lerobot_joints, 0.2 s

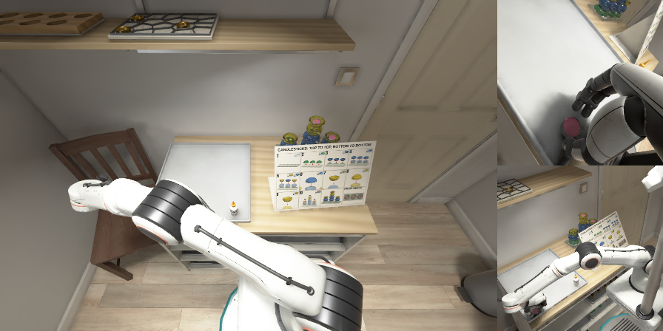R joints -67 63 58 -60 103 108, 415 537 40, 0 -1 -100, 43 -90 1, 50, tips 21 31 177, 34 103 178, 9 102 178, -14 57 94, -30 55 84. Torso joints 586. Base. Head 0 50. Camera 18 160 828, 64 0 -77, 0 -100 0
{"j1.pos": -66.8, "j2.pos": 63.0, "j3.pos": 58.5, "j4.pos": -59.7, "j5.pos": 103.4, "j6.pos": 107.6, "grip.pos": 37, "thumb_x.pos": 21.3, "thumb_y.pos": 30.7, "thumb_z.pos": 176.9, "index_x.pos": 34.0, "index_y.pos": 102.5, "index_z.pos": 178.0, "middle_x.pos": 9.4, "middle_y.pos": 102.2, "middle_z.pos": 178.4, "ring_x.pos": -14.0, "ring_y.pos": 57.4, "ring_z.pos": 93.7, "little_x.pos": -30.1, "little_y.pos": 55.5, "little_z.pos": 84.4, "t1.pos": 586.4, "forward.pos": 0.0, "left.pos": 0.0, "turn_left.pos": 0.0, "pan.pos": -0.1, "tilt.pos": 50.5}

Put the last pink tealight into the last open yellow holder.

{"j1.pos": -66.9, "j2.pos": 63.7, "j3.pos": 58.3, "j4.pos": -59.4, "j5.pos": 102.8, "j6.pos": 108.1, "grip.pos": 37, "thumb_x.pos": 21.4, "thumb_y.pos": 30.8, "thumb_z.pos": 176.9, "index_x.pos": 34.0, "index_y.pos": 102.0, "index_z.pos": 178.7, "middle_x.pos": 9.3, "middle_y.pos": 102.3, "middle_z.pos": 178.3, "ring_x.pos": -14.1, "ring_y.pos": 57.4, "ring_z.pos": 93.7, "little_x.pos": -29.9, "little_y.pos": 55.5, "little_z.pos": 84.5, "t1.pos": 586.4, "forward.pos": 0.1, "left.pos": 0.0, "turn_left.pos": 0.0, "pan.pos": -0.1, "tilt.pos": 50.5}
